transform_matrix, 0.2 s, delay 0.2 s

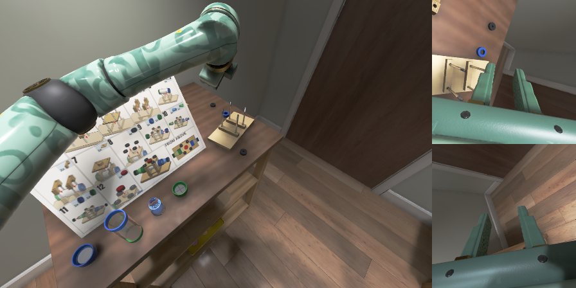R 417 -563 943, 74 -21 -64, -66 -41 -63, 38. L 700 18 988, 71 0 -70, 63 -45 64, 26. Base. Head 3 48. Camera 214 3 1221, 67 4 -74, 5 -100 0
right matrix: 0.131 -0.661 0.739 0.417 -0.888 -0.410 -0.209 -0.563 0.441 -0.629 -0.640 0.943; gripper: 0.038
left matrix: 0.316 0.627 0.712 0.700 0.893 -0.450 0.000 0.018 0.320 0.636 -0.702 0.988; gripper: 0.026
base: 0.000 0.000 0.000
head: 0.052 0.833

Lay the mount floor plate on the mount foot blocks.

right matrix: 0.131 -0.660 0.740 0.417 -0.888 -0.410 -0.209 -0.562 0.441 -0.629 -0.640 0.944
left matrix: 0.297 0.646 0.703 0.696 0.912 -0.409 -0.009 0.039 0.282 0.644 -0.711 1.009
base: 0.000 0.000 -0.001
